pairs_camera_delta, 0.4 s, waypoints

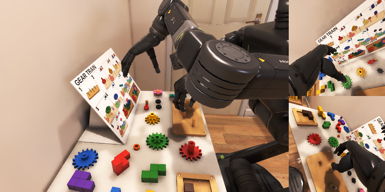R 168 39 670, 5 86 51, -86 30 -42, 33, tips 16 24 124, 23 72 125, 6 72 125, -10 40 66, -21 39 59. L -9 -93 623, 4 86 50, 100 -3 -4, 96, tips 15 12 123, 21 -106 124, 4 -106 125, -13 -107 122, -28 -104 102. Base. Camera 1235, -4 -86 -50

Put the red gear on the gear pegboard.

R: position x=-7 y=+96 z=-109 rotation rx=-0.2 ry=-1.2 rz=-0.1 grip=+2 thumb thumb_x=+0 thumb_y=-2 thumb_z=+0 index index_x=+0 index_y=+0 index_z=+0 middle middle_x=+1 middle_y=+0 middle_z=+0 ring ring_x=+0 ring_y=+1 ring_z=+0 little little_x=+0 little_y=+0 little_z=+1 | L: position x=+0 y=+0 z=-1 | base forward=+0 left=+0 turn_left=+0.0
